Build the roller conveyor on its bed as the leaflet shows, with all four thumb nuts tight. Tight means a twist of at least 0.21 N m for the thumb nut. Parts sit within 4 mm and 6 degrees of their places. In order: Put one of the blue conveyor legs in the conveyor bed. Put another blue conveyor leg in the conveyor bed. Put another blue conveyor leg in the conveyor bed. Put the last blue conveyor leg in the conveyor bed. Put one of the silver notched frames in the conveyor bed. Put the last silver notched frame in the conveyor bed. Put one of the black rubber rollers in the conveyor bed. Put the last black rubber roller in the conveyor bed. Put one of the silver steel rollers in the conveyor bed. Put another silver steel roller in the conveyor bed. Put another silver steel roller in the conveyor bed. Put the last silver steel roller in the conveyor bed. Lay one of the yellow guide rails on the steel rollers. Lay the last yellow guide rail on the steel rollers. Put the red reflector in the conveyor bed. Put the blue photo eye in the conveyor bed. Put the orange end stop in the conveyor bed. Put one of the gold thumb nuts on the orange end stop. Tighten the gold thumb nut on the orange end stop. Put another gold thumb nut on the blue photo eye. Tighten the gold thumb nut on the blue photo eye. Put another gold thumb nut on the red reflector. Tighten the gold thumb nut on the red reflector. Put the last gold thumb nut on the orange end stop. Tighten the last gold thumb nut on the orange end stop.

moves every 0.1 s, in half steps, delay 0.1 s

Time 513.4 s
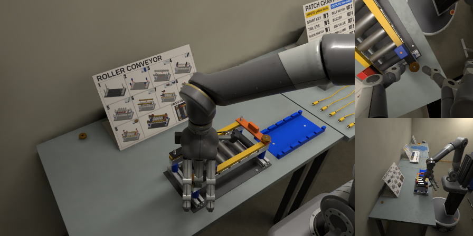C543 R513667377501600497496497400042t500467675i530624658m500531678r470624657e592552341

R500456500e501460498
R500464500e499460502
R500464500e499460502
R500460500e500460500
R500460500e500460500
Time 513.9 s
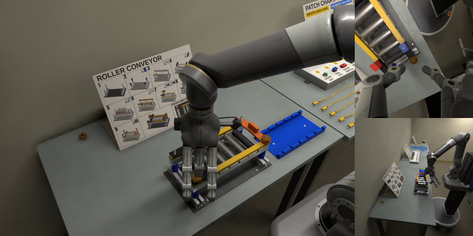C543 R513655377501600497496497400042t500467675i530625657m500531678r470624657e592541341

R500464500e499460502
R500476500e497462508
R500490500
hold
hold
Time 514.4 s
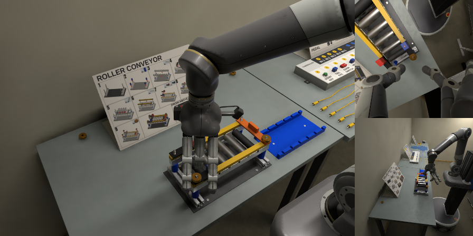C543 R513649377502600497496497400042t500467675i530625657m500531678r470624657e591534342

hold
hold
B501500500
B508500500
B522500500
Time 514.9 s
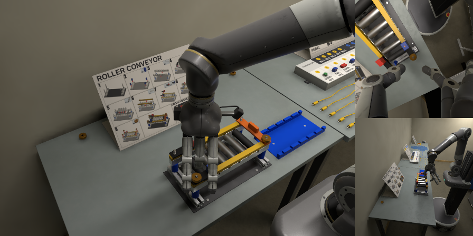C543 R513648378501600497496497400042t500467675i530625657m500531678r470624657e591534343

B537500500
B548500500
B553500500
B554500501
B550500501
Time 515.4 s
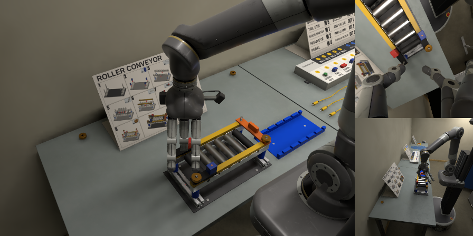C543 R501648398501600497496497400042t500467675i530625657m500531678r470624657e577534365

B542500500
B529500500
B514500500
hold
hold
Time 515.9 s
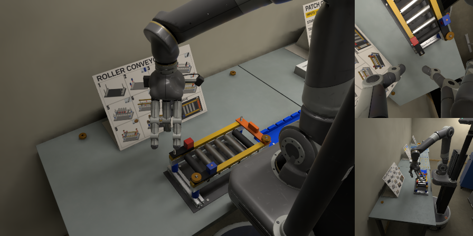C543 R492648412502600497496497400042t500466675i530625657m500531678r470624657e570534376

hold
hold
R462510500500514500500
R422520502502526501500
R404528506502530501500
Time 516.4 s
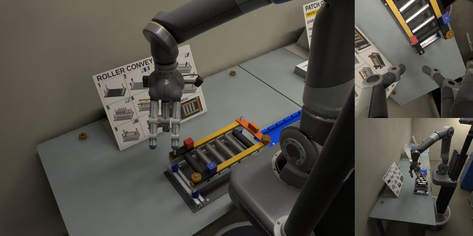C543 R487650411501600497489497401042t500466675i530625657m500531678r470624657e565535383

R408528504502530501500
R409526502500530503500
R406526503502532504500
R406526503502532504500
R408524501502530504500
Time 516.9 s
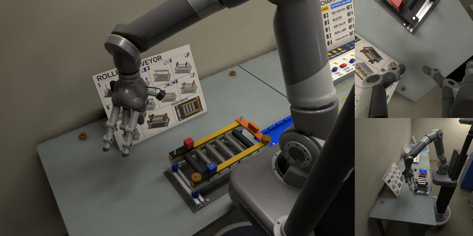C543 R461657413500600498460498408042t500466675i530625657m500531678r470624657e546544399

R409524502503530502500
R410526501503530502500
R409524500502530504500
R412524505502530504500
R425530525502524504500
